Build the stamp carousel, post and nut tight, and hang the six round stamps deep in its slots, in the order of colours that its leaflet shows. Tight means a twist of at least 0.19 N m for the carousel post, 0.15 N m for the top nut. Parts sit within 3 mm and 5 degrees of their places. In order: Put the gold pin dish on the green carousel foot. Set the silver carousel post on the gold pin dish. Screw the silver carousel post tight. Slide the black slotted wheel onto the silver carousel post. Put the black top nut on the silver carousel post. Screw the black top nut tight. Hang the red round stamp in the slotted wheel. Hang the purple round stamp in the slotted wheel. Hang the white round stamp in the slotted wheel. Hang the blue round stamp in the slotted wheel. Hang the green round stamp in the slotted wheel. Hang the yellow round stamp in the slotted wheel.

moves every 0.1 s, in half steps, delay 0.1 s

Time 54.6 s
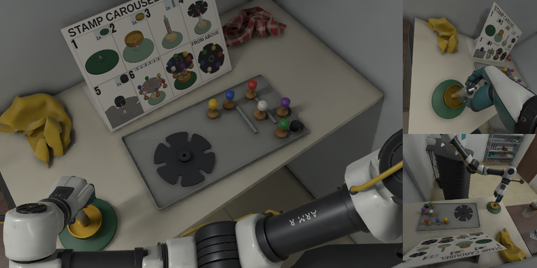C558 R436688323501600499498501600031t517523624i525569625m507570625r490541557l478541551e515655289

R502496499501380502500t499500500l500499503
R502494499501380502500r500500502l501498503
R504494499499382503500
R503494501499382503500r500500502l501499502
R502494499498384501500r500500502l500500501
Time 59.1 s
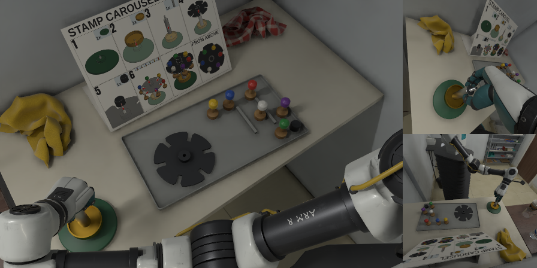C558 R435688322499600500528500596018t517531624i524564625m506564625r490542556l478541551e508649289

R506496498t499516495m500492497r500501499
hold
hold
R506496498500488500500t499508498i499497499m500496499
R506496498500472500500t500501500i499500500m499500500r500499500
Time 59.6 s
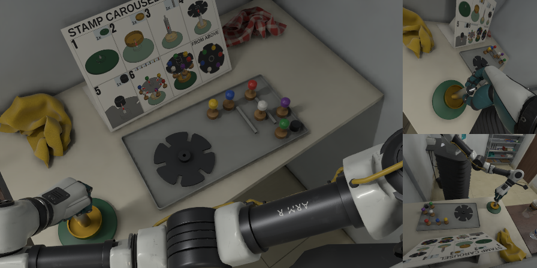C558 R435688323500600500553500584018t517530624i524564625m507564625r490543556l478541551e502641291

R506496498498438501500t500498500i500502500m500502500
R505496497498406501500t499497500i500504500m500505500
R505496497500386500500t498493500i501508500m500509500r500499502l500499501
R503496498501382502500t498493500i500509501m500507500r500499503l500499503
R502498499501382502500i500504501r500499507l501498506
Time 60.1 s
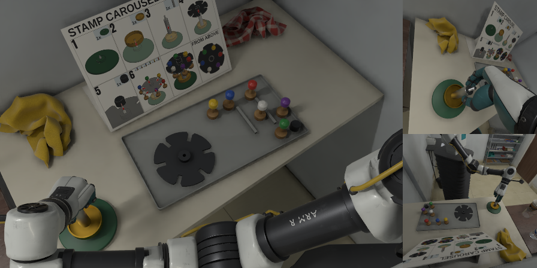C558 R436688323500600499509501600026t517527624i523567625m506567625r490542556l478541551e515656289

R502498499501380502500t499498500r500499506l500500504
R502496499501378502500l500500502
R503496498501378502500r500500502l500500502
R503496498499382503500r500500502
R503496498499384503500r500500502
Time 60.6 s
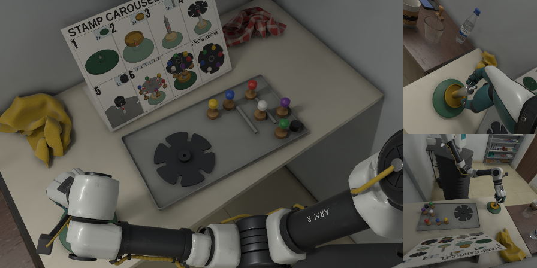C558 R436688323501600500419501559037t515521624i524573626m506573625r490540563l478540556e531667298

R501494497498386501500r500500502l500500502
R499494498498386501500
R499494498497386499500
R502494499497384499500
R502494499497380499500
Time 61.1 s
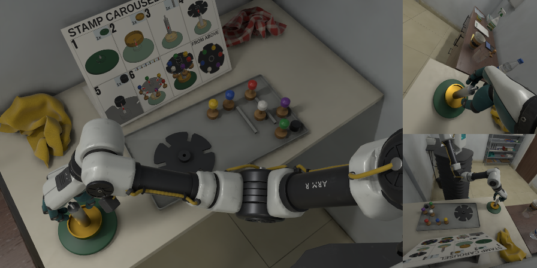C558 R436688323501600501411501455037t515521624i524573626m506573625r490540566l478540559e531663321

R501494497497380499500
R501494497496388501500
R501494497497402499500
R502494499498414501500
R503492498500444500500
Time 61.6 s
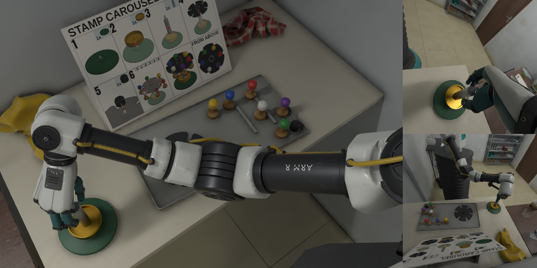C558 R436689323500600500487500401037t515521624i524573626m506573625r490540566l478540559e511647324

hold
hold
R502496499500500500500
hold
hold
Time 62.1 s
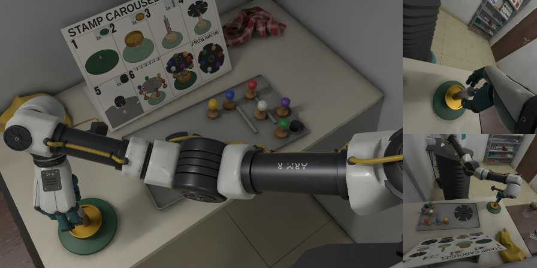C558 R436688323500600500512500401037t515521624i524573626m506573625r490540566l478540559e504639321

hold
hold
Rt500505500i500494500m500495500
Rt500512500i500487500m500488500
R502496499500502500500t500512500i500488500m500488500
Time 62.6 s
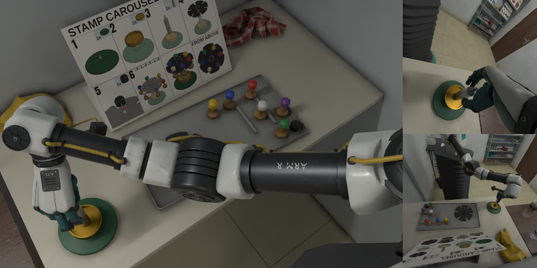C558 R436688323500600500512500401031t515523624i524570626m506570625r490540566l478540559e504639321

R502496499500506500500t500504500m500495500
R502496499500510500500t500503499i500498499m500498499
R503498501501518502500t500511496i499495497m500495497r500500498l501500499
R503496501501544502500t501518494i498492497m499492496r500500497l501500497
R504496499500572500500t502518494i498491497m499491496
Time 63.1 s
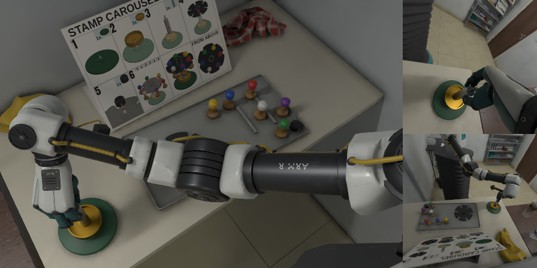C558 R436688323500600500505500400020t515529624i524562625m507564626r490540566l478540559e505641322

R504494499500592500500r500500497l501500498
R503494498500602500500t502516495r500500497l501500498
R503494498500606500500m500490496l500500498
R503494498501610502500r500500497l500500498
R502494499501610502500
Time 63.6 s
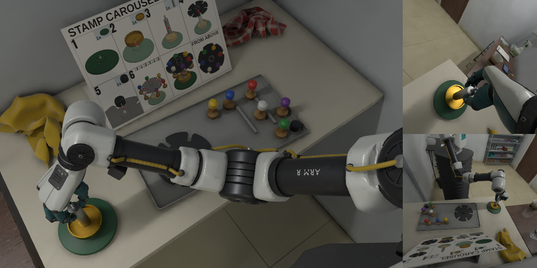C558 R436688323501600500428500431018t515531624i524562625m506565625r490540561l479540555e525658326

R502496499501608502500r500501497l500501498
R502496499500610500500
R503494501502610499500
R503496501502610499500r499501498l500501498
R504496499503610498500
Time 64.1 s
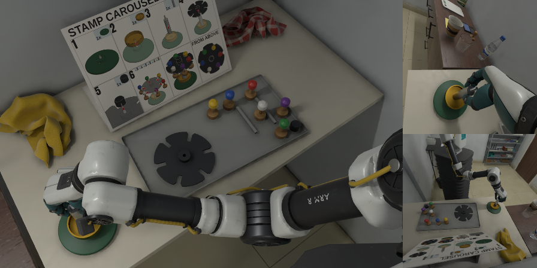C558 R436688323500600498402500518018t516530624i524563625m506564625r491541558l479541552e533668309

R504496499503610498500
R504496499503608498500r500502499
R504496499503608498500
R503496498502610499500
R503496498502612499500
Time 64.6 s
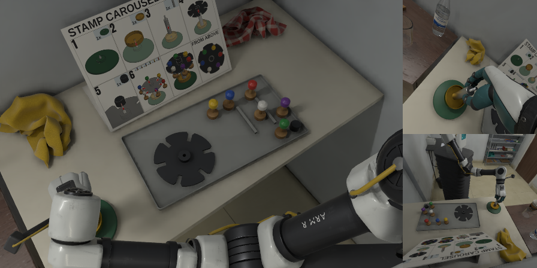C558 R435688323499600499456501590018t517530624i524563625m506564625r490543556l478542551e525664291

R503496498501610497500
R503496498501606497500
R503494498501606497500
R506494498502584499500
R506494498502544499500t499516495
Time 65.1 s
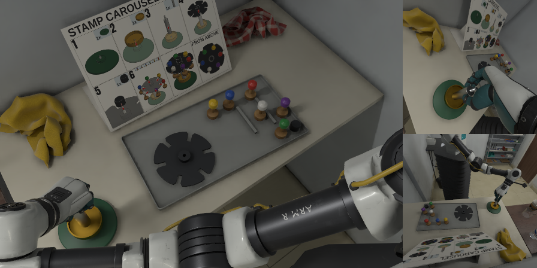C558 R435688323500600500545500589018t517530624i524563625m506564625r490543556l478542551e506646290

R506494498500514500500
hold
hold
R505496497500488500500t499513497i499493498m500494498
R503496498500470500500t500504499i500498499m500498499
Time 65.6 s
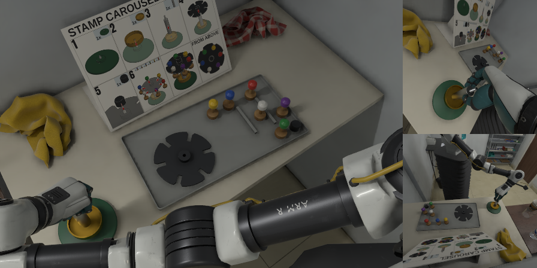C558 R435688323500600500555500583018t517530624i524562625m506563625r490543556l478542551e501640291

R505496497498438501500t500499500i500501500m500501500
R505496497498410501500t499497500i500503500m500503500
R505496497501390502500t499495500i500505500m500505500
R503496498501382502500t498492500i500510500m500509500r500498504l500499504
R502498499501380502500t499494500i499508500m500506500l500499503
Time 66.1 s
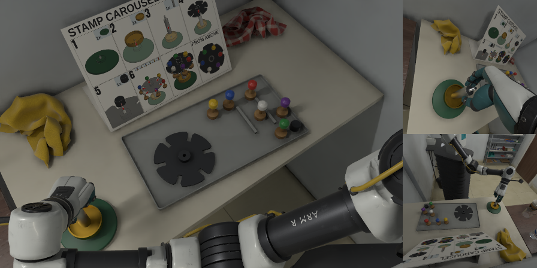C558 R436688323500600499493501600027t517525624i524567625m506568625r490543556l478542551e514655289

R503496501501380502500t499497500i499504500r500498507l501498505
R503496501501380502500m500501500r500500504l500500503
R502494499502380503500i500499500r500500504l500500503
R502496499499380503500l500500503
R503496498499382503500r500500502l500500502
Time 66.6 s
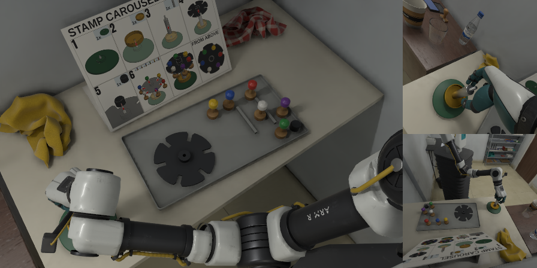C558 R436688323501600500411501545037t515520624i523573626m506573625r490541564l478540557e530667298

R503494498499384503500r500500502
R503494498498384501500l501500501
R502492499498384501500r500499501
R502492499498382501500
R500494500497382499500l500499501
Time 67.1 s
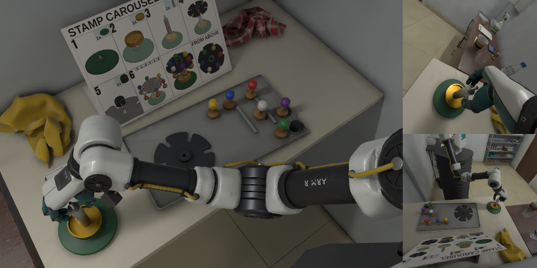C558 R436688323501600501414501449037t515520624i524573626m506573625r490540566l479540559e531664321

R500494500497380499500
R501494497497386499500
R501492497498400501500
R502492496498412501500
R503492498498442501500
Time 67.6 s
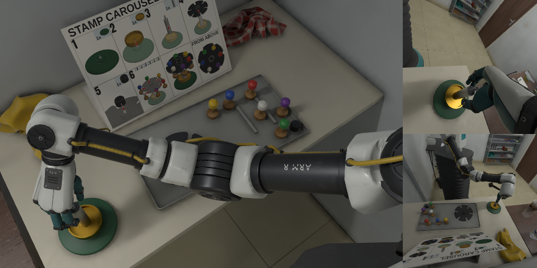C558 R436688323500600500491500400037t515520624i524573626m506573625r490540566l479539560e511647324

R503494498500474500500
hold
hold
R503496498500500500500
Rt500511500i500489500m500490500
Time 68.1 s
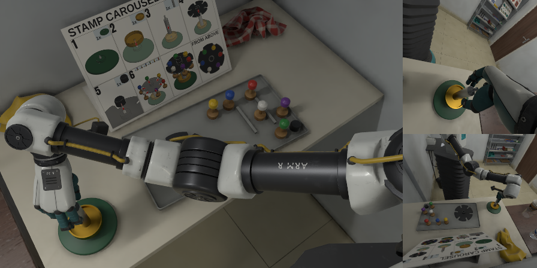C558 R436688323500600500510500401037t515520624i524573626m506573625r490540566l479539560e504640321

R501496497t500512500i500488500m500488500
R501496497500502500500t500511500i500491500m500489500
R503496498500504500500t500503499i500499499m500499499l500500499
R503498498500508500500t500510496i499497498m499497497r500500497l500500498
R502498499500512500500t501517494i499494497m499493496l501500497
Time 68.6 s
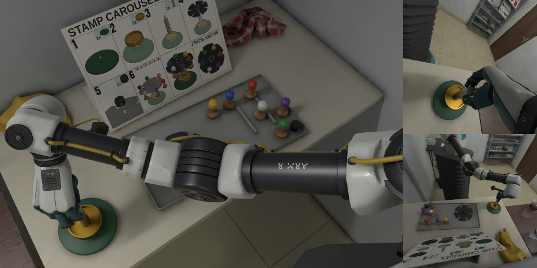C558 R436688323500600500509500400021t515529625i524563625m507565626r490540566l479539560e504640321

R502496499500528500500i499493498r500500497
R502496496501558502500t502516495i499492498m500491497r500500497l501501497
R502494496501584502500r500500497
R502494496500604500500t501516495r500500497l500500498
R501496497500614500500t501514496i499494498m500492497r500500497l500500498
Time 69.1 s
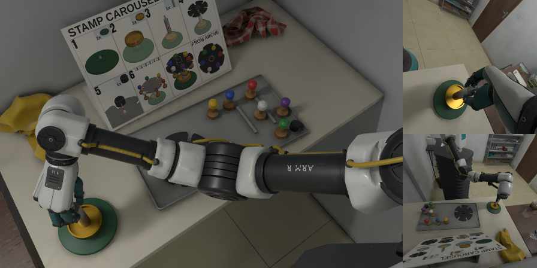C558 R436688323500600500464500407018t516531624i524562625m506565625r490540561l479540555e515650325

R501496497500618500500t501515495i499493498l500500498
R501496497500618500500t501516495i498492498m499491497r500501498l500501498
R501496497501616502500r500501498l500501498
R502496499501616502500
R502498499500614500500
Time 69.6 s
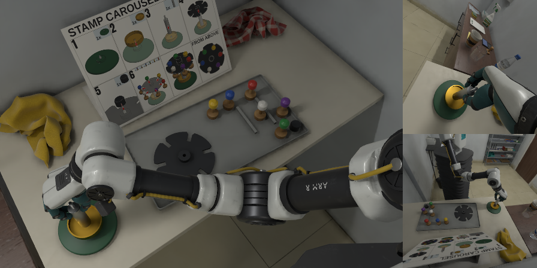C558 R436688322500600500404500471018t516531624i524562625m506565625r490541558l479540552e532665318

R502498499502614499500r499501499l500501499
R502498499503616498500
R502498499503618498500
R503498501502618499500t500516495i499492497r500502499
R504498499502618499500
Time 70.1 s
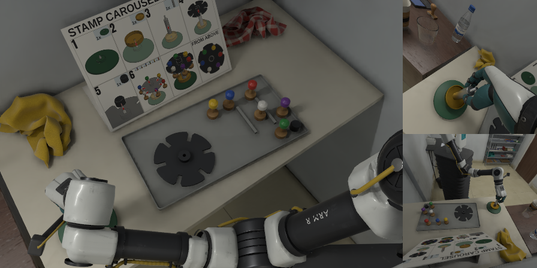C558 R435688322500600499431500573018t516531624i523563625m506565625r490542556l478542551e529666295

R504498499502620499500
R504496499501620497500
R506496498501614497500
R506496498501606497500
R506496498499588498500
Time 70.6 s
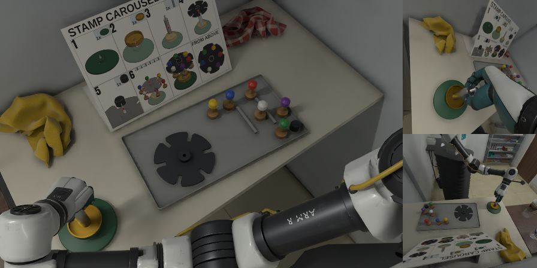C558 R435688323499600500524500597018t516531624i524563625m506565625r490543556l478542551e511652289

R506496498499552498500
hold
hold
hold
R505496497500490500500t499510497i499495499m500495498
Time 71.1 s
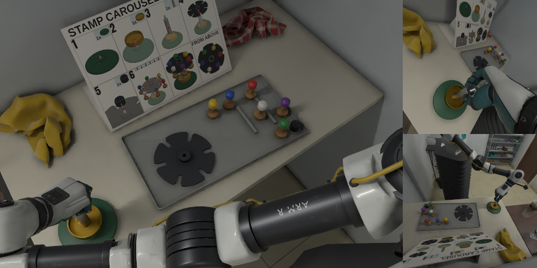C558 R435688323500600500553500585018t516531624i524563625m506565625r490543556l478542551e502641291

R505496497500474500500t500502500i500499500m500499500
R505496497497440499500t500498500i500502500m500502500
R505498497497410499500t499496500i500503500m500504500
R505498497500390500500t499492500i500508500m500508500r500499501l500499501
R503498498500384500500t499492500i499508500r500499502
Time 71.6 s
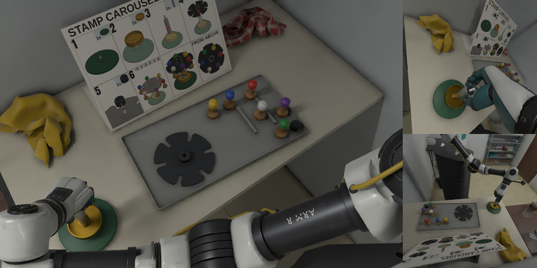C558 R435688322500600499510501600025t516527624i524567625m506568625r490543556l478542551e510651289

R503498501500382500500t499495500m500504500r500498506l501498505
R503498501501382502500i500502500r500499504l501499504
R502496499501382502500r500497504l501498504
R502496499501380502500r500498503l500500504
R502496499499382503500r500499503l500500504
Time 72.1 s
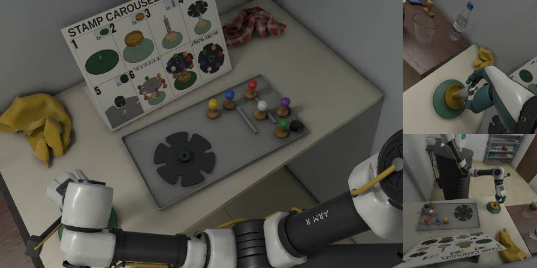C558 R436688322501600500427501568037t515521624i524573626m506573625r490540561l479539556e528666294

R504496499498386501500l500500502
R503496498498384501500r500500502
R503496498497382499500r500501502l500500501
R502496499497380499500
R502496499497380499500
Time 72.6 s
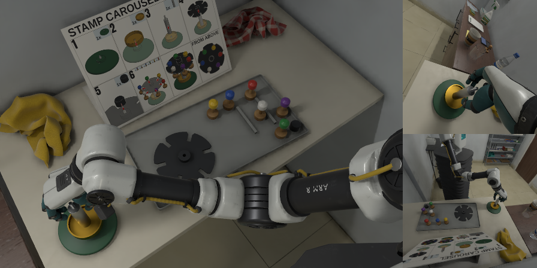C558 R436689323500600501407501464037t515521624i524573626m506573625r490540566l478539560e532666317

R502494499497382499500
R500492500497380499500
R500492500497390499500
R501494497497404499500
R502494496499418498500
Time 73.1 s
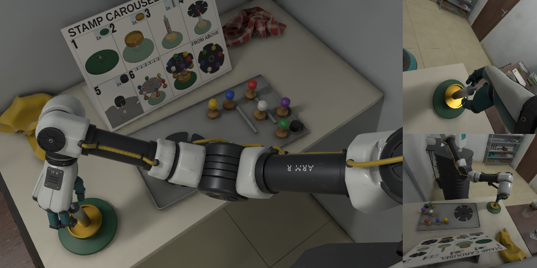C558 R435689323500600500479500402037t515521624i524573626m506573625r490540566l478539560e515650325

R503492498500444500500
R505492497500474500500
hold
hold
R502496499500500500500
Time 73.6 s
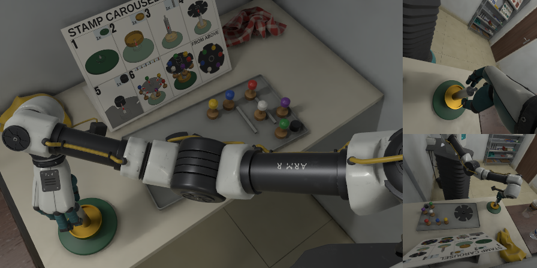C558 R436688323500600500511500401037t515521624i524573626m506573625r490540566l478539560e504639321

hold
hold
Rt500509500i500490500m501490500
R503498498500502500500t500511500i500488500m501488500
Rt500511500i500488500m500488500
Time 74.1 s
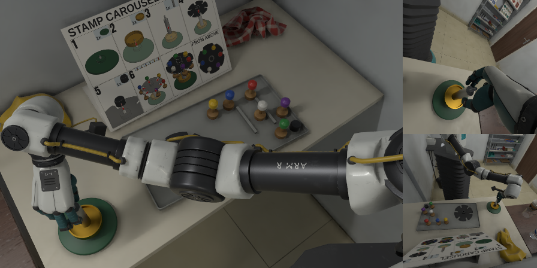C558 R435688323500600500512500401028t515525624i524568626m506568626r490540566l478539560e503638321

R504496499500504500500t500498500m500494500
R503496498500510500500t500505498i499497499m500497498r500500499l501500499
R503498501500520500500t501513496i498495497m499494496r500500497l501500497
R503498501501546502500t502520494i498493497m499492496
R503498501501574502500r500500497l501500497
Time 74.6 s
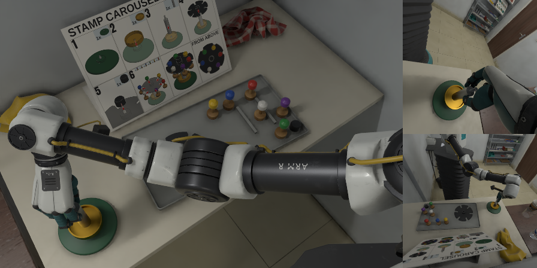C558 R436688323500600500501500400019t515529624i524562625m506563625r490540564l479539558e505641322

R503496498500594500500i498491497m500491496r500500497l501500497
R503496498500604500500r500500497
R503496498500610500500m500490496r500500497l500500498
R503496498500610500500r500500497l500500498
R503496498500610500500
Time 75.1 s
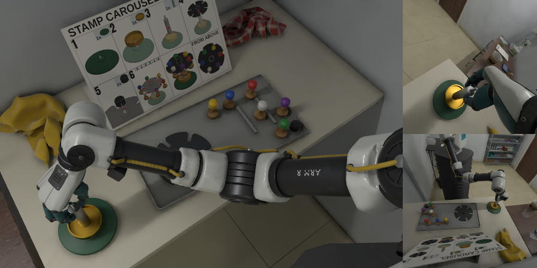C558 R436688323501600500427500432018t515530624i523563625m506564625r491540560l479539554e525658326

R503496498501610502500i499490497r500501498l500501498
R503496498501610502500
R503496498503610501500
R503498498502608499500r499501499l500501499
R501500497502610499500
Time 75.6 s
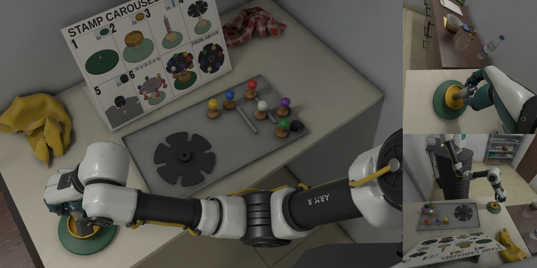C558 R436689323500600499402500520018t515530624i525563625m506564625r491541557l479540552e533668309

R501502497502610499500
R502504496503610498500r500502499l500501499
R502504496501610497500
R502504496501608497500
R502504496501610497500
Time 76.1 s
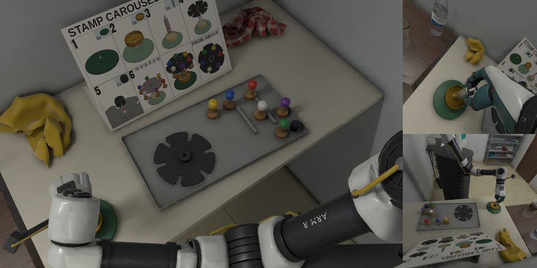C558 R435689323499600499458501591018t515530624i525562625m506563625r490543556l478542551e525663291

R502504496501608497500
R502504496501606497500
R504504495501602497500
R505502497501580497500t506517495
R507502496501544497500
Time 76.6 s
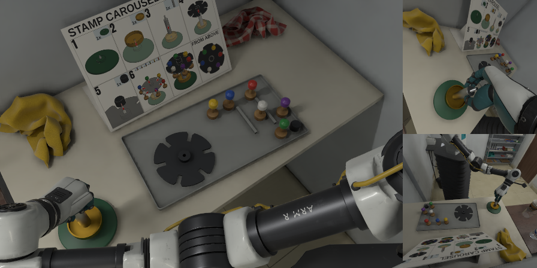C558 R435689323499600500545500589018t511530623i524561625m507564625r490543556l478542551e505646290

Rt510517495i498493498m499489496
hold
hold
R507502496499498498500t505509498i499496499m500494498
R507502496499496498500t499500500i500499500m501500500
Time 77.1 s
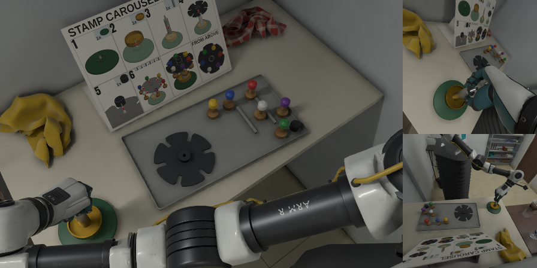C558 R435689323499600501554500584018t511530623i525561625m507564625r490543556l478542551e501640291

R507502496499490498500t499498500i500502500m500502500
R507502496499476498500t499496500i500504500m500504500
R506498494499446498500t501492500i500510500m499508500r500499502l500499501
R504492495500418500500t503493501i500511500r500497503l501497503
R505490497500432500500t504496501i499507500r500498506l500499504
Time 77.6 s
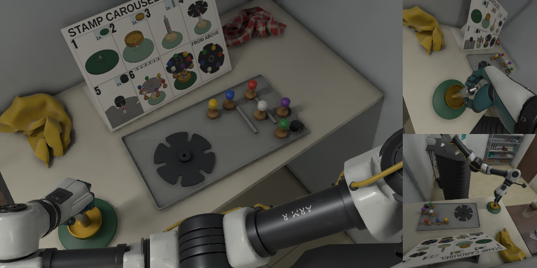C558 R435689323500600499531501595032t511523624i525569625m507571625r490542557l478541551e506647290

R504492499503466501500i499502500m500501500r500499504l500499503
Rt502500500l501499506
Rr500500502
R501496497r500500502
Rr500500502
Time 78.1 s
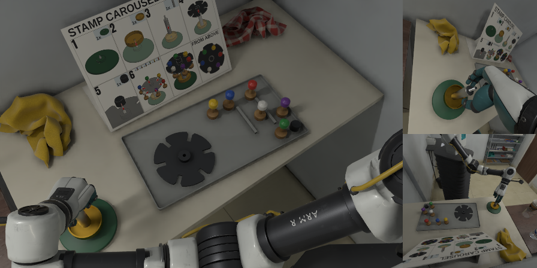C558 R436689323500600500508500600037t515521624i524573625m506573626r490540563l479539559e513654289

Rt500504500i500496500m500496500r500500503
R502496499t500512500i500488500m500488500
R499498498t500512500i500488500m500488500
R499498498500502500500t501502499i499499499m500498499
R502496499500504500500t501506498i499498499m500498498r500500499l500501499
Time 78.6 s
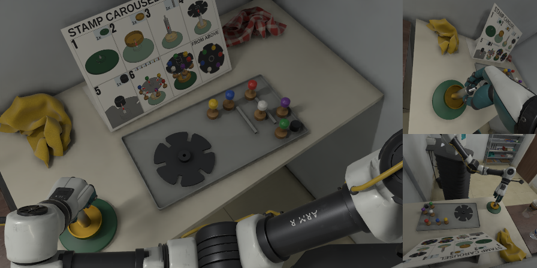C558 R436688323500600500508500600021t514529625i524564626m507564626r490540566l479539559e513654289

R502498499500510500500t502514496i499495498m499495497r500500497l500500498
R500500500500516500500t502518495i499491498m499492497l501500497
R500500500500540500500r500500497l501500497
R500502500498570501500t503517495i499491498m500491497r500500497
R502502499500576500500t505517495r500500497l500500498
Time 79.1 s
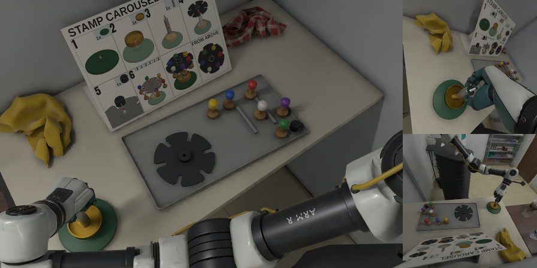C558 R435689323500600500528500596018t512531624i524563625m506564625r490540562l479539556e509650289

R503502498500548500500i498493498r500500497l500500498
Rt511517495l500500498
Rr500501497l500501498
hold
R505502497499500498500t511514496i499495498m499492497
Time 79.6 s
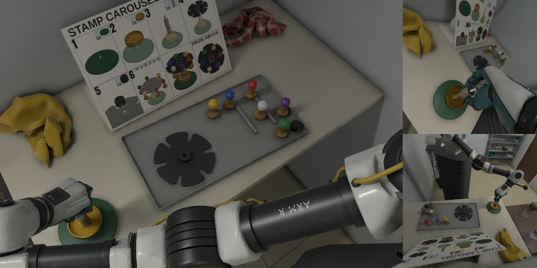C558 R435689323499600500554500584017t508531623i524562625m506564625r491541558l479540553e501640291

Rt505506499i499498499m500496499r500500501
R505502497499496498500t500499500i500501500m500501500r500499501l500499501
R505502497500490500500t499497500i500502500m500503500
R505502497500480500500t500495500i500504500m500505500
R505500497500456500500t503491500i500509500m500508500r500500502l500500502
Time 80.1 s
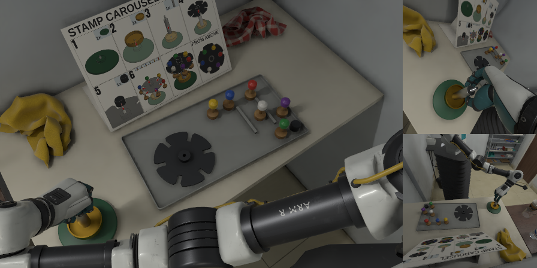C558 R435690323500600500550500586022t508529623i525565625m506566625r491540558l478539553e502641291

R502494496500428500500t505493501i499509500m500505500l500500503
R505492497500412500500t505496501i499505500m500503500r499501504l501499503
R503492498501408502500r500500504l501499503
R504494499501408502500t502500500r500500504l500500502
R503494498501408502500t502500500r500500502
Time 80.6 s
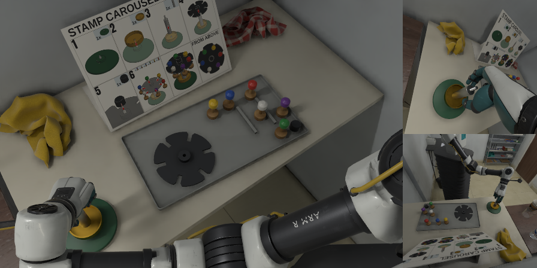C558 R436689322500600499487501599037t513521624i523573625m506573625r490540563l479538557e515656289

R503494498500408500500r500500502l500500501
R503494498500410500500l500500502
R502494499501436502500
hold
hold
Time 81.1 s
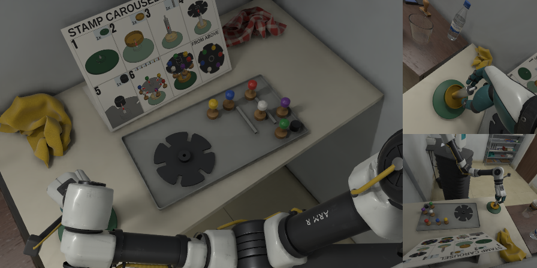C558 R436688323500600500428500569037t515521624i523573625m506573625r490540566l478539560e528666294

R501496497500500500500
hold
hold
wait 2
R504498499t500503500i500498500m500497500
R503498501t500512500i500489500m500488500
